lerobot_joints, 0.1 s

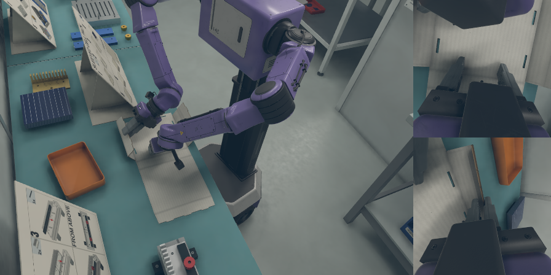R joints 102 -6 42 95 -107 -80 70, 538 -13 907, 74 -19 -65, 62 -16 76, 12. L joints 98 34 46 94 -34 -41 -68, 464 91 870, -12 -49 -86, -97 25 0, 66. Torso joints 835. Base. Camera 877 742 1820, -46 -47 -75, -78 61 10
{"right_j1.pos": 102.4, "right_j2.pos": -6.1, "right_j3.pos": 41.7, "right_j4.pos": 94.8, "right_j5.pos": -106.9, "right_j6.pos": -80.4, "right_j7.pos": 70.1, "right_grip.pos": 13, "left_j1.pos": 97.6, "left_j2.pos": 33.6, "left_j3.pos": 45.7, "left_j4.pos": 93.9, "left_j5.pos": -34.0, "left_j6.pos": -41.4, "left_j7.pos": -68.3, "left_grip.pos": 70, "t1.pos": 835.4, "forward.pos": 0.0, "left.pos": 0.0, "turn_left.pos": 0.0}

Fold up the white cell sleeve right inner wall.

{"right_j1.pos": 102.2, "right_j2.pos": -6.0, "right_j3.pos": 41.7, "right_j4.pos": 94.3, "right_j5.pos": -107.0, "right_j6.pos": -79.9, "right_j7.pos": 69.5, "right_grip.pos": 18, "left_j1.pos": 96.5, "left_j2.pos": 33.2, "left_j3.pos": 45.6, "left_j4.pos": 93.2, "left_j5.pos": -34.3, "left_j6.pos": -40.6, "left_j7.pos": -68.7, "left_grip.pos": 70, "t1.pos": 834.8, "forward.pos": 0.1, "left.pos": 0.0, "turn_left.pos": 0.0}
